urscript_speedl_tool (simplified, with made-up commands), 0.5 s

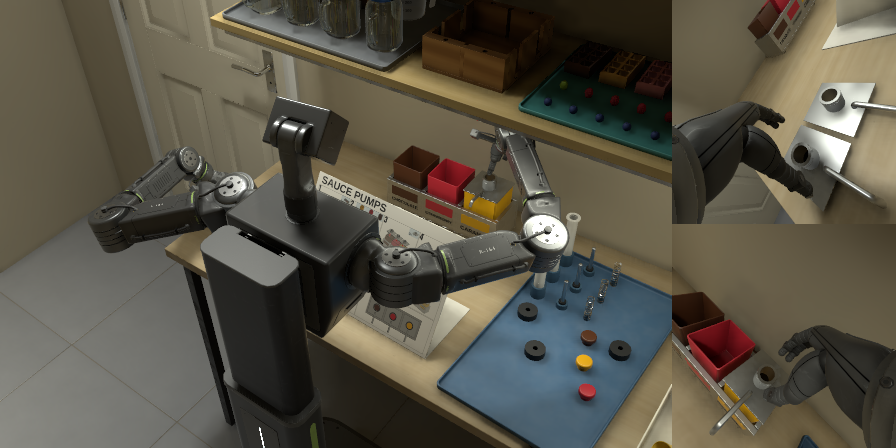R 319 1149 1502, -22 97 8, 37 0 93, 48, tips 13 9 105, 20 70 106, 5 69 105, -9 34 55, -18 33 50. L -373 1313 1591, 1 100 0, -92 1 -38, 81, tips 13 11 103, 20 -89 104, 5 -90 105, -9 -34 56, -18 -33 50. Base. Camera 1391, -4 66 75, 100 6 0

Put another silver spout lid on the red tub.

right: speedl(in_tool([-0.040, -0.019, -0.005, -0.03, 0.03, 0.05]), a=5)
right: rq_move(100)
right: set_thumb([0.000, 0.000, 0.000])
right: set_index([0.000, 0.000, 0.000])
right: set_middle([0.000, 0.000, 0.000])
right: set_ring([0.000, 0.000, 0.000])
right: set_little([0.000, 0.000, 0.000])
left: speedl(in_tool([0.000, 0.000, 0.000, 0.00, 0.00, 0.00]), a=5)
left: rq_move(0)
left: set_thumb([0.000, 0.000, 0.000])
left: set_index([0.000, 0.000, 0.000])
left: set_middle([0.000, 0.000, 0.000])
left: set_ring([0.000, 0.000, 0.000])
left: set_little([0.000, 0.000, 0.000])
set_base([0.000, 0.000, 0.000])
